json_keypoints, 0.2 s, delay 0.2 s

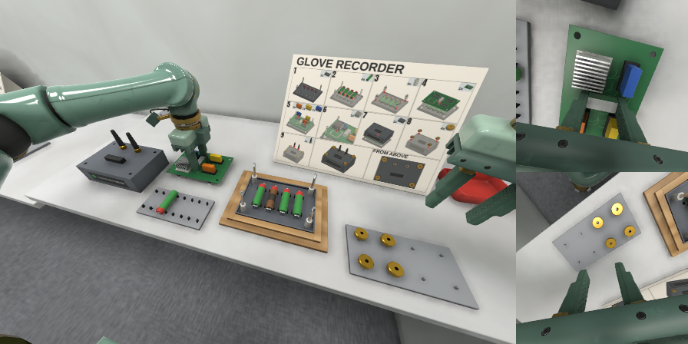R 452 -218 973, 0 0 -100, 34 94 0, 38. L 561 292 850, 0 0 -100, 100 0 0, 39. Base. Camera 235 22 1187, 68 19 -70, 27 -96 0
{"right": {"points": [451.2, -217.9, 1092.6, 441.5, -245.1, 972.5, 461.5, -190.4, 972.6]}, "left": {"points": [560.6, 291.6, 969.5, 590.1, 291.6, 849.5, 531.1, 291.6, 849.5]}, "base": [0.0, 0.0, 0.000]}

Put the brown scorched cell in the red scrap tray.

{"right": {"points": [451.1, -218.0, 1092.5, 441.5, -245.2, 972.5, 461.5, -190.6, 972.6]}, "left": {"points": [560.3, 291.4, 968.9, 595.2, 291.4, 848.8, 525.2, 291.3, 848.9]}, "base": [0.2, -0.2, 0.000]}
